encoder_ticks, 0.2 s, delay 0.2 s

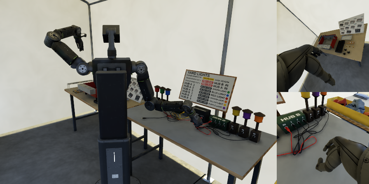R joints 6 13 126 96 11 -80 10, -50 -630 923, 51 -7 -86, -55 -79 -26, 15, tips 14 20 91, 14 59 92, 6 37 62, -9 34 55, -18 33 50. L joints -9 131 34 98 116 -70 30, 478 305 1461, 0 0 -100, -100 0 0, 81, tips 13 10 103, 18 -89 104, 3 -90 105, -11 -90 102, -24 -88 86. Torso joints 891. Base. Camera -1325 -78 1570, 96 -8 -28, -8 -100 0
2111,2196,3478,3139,2170,1136,2158,15,14,20,91,14,59,92,6,37,62,-9,34,55,-18,33,50,1951,3533,2439,3161,3369,1256,2388,81,13,10,103,18,-89,104,3,-90,105,-11,-90,102,-24,-88,86,891,0,0,2048

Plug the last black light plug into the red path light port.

2026,2106,3337,3059,2646,1156,2018,15,14,20,91,14,59,92,6,37,62,-9,34,55,-18,33,50,1953,3532,2438,3163,3368,1256,2389,81,13,10,103,18,-89,104,3,-90,105,-11,-90,102,-24,-88,86,891,0,0,2048
